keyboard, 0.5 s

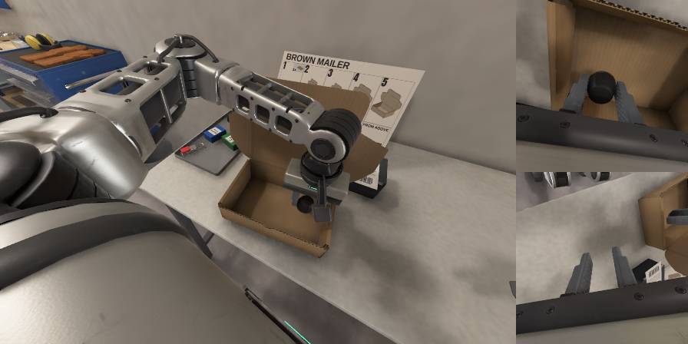R 352 270 23, -41 87 27, -73 -49 47, 30. L 113 356 219, 3 100 8, -92 0 39, 38. Base. Head 36 48. Camera 1280, 0 74 67, 100 0 0

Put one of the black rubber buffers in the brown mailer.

L> d11 f41 s2 x9
